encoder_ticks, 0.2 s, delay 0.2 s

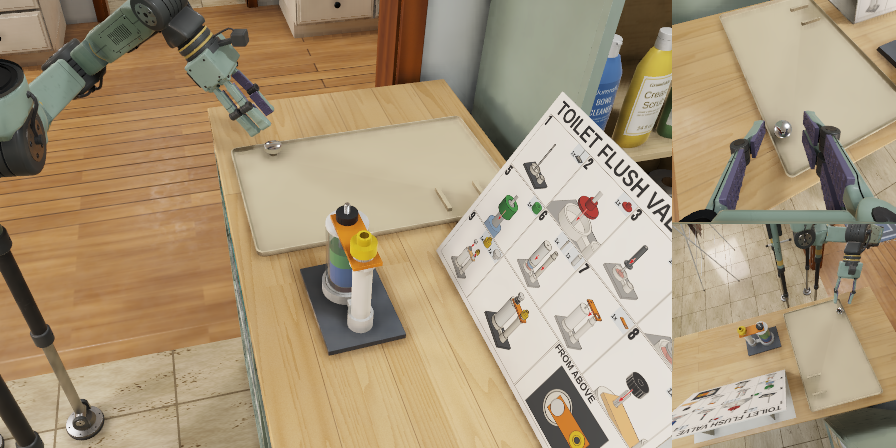R joints -81 76 55 137 92 90 -25, 638 58 948, 57 -27 -78, -43 -91 0, 48. Torso joints 578. Base. Camera 513 -931 1565, 19 72 -66, 97 -25 1
1121,2913,2670,3602,3090,3067,1763,48,578,0,0,2048

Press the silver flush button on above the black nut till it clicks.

1119,2905,2682,3607,3103,3065,1764,48,579,0,0,2048
